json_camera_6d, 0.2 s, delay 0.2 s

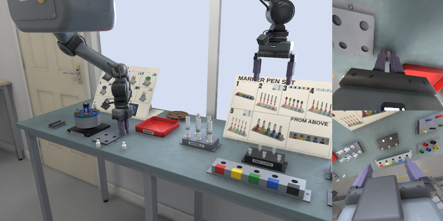R 354 -105 854, 2 95 32, 79 18 -59, 94. L -200 100 1218, 3 95 32, 53 -28 80, 17. Base. Camera 496, -2 -95 -32
{"right": {"position": [0.354, -0.105, 0.854], "rotation": [0.618, -0.263, 0.741, 0.786, 0.183, -0.591], "gripper": 0.094}, "left": {"position": [-0.200, 0.100, 1.218], "rotation": [-0.850, -0.148, 0.506, 0.526, -0.285, 0.801], "gripper": 0.017}, "base": [0.000, 0.000, 0.000]}

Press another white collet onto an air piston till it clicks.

{"right": {"position": [0.354, -0.105, 0.854], "rotation": [0.618, -0.263, 0.741, 0.786, 0.183, -0.591], "gripper": 0.094}, "left": {"position": [-0.207, 0.065, 1.209], "rotation": [-0.838, -0.158, 0.522, 0.545, -0.279, 0.791], "gripper": 0.000}, "base": [0.000, 0.000, 0.000]}
